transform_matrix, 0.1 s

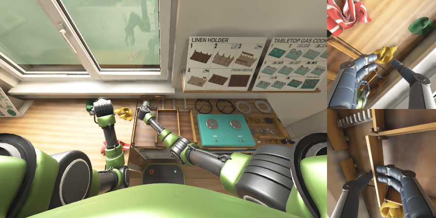R 610 131 854, 35 0 -94, -94 1 -35, 0, tips 0 -17 148, 12 -2 138, -12 -2 138. L 475 364 1042, 20 16 -97, 75 61 26, 32, tips 0 31 146, 12 -18 147, -12 -18 146. Base. Head 0 58. Camera 102 2 1678, 53 0 -85, 0 -100 0
right matrix: -0.012 -0.935 0.354 0.610 -1.000 0.012 -0.002 0.131 -0.002 -0.354 -0.935 0.854; gripper: 0.000; thumb: 0.000 -0.017 0.148; index: 0.012 -0.002 0.138; middle: -0.012 -0.002 0.138
left matrix: -0.630 0.750 0.201 0.475 0.776 0.608 0.164 0.364 0.001 0.260 -0.966 1.042; gripper: 0.032; thumb: 0.000 0.031 0.146; index: 0.012 -0.018 0.147; middle: -0.012 -0.018 0.146
base: 0.000 0.000 0.000
head: -0.001 1.013

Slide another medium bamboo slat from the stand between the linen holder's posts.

right matrix: -0.013 -0.935 0.356 0.611 -1.000 0.012 -0.003 0.132 -0.002 -0.356 -0.935 0.838; thumb: 0.000 -0.006 0.144; index: 0.012 -0.008 0.134; middle: -0.012 -0.008 0.134
left matrix: -0.630 0.750 0.201 0.475 0.776 0.608 0.165 0.364 0.002 0.260 -0.966 1.042; index: 0.012 -0.019 0.147; middle: -0.012 -0.018 0.147
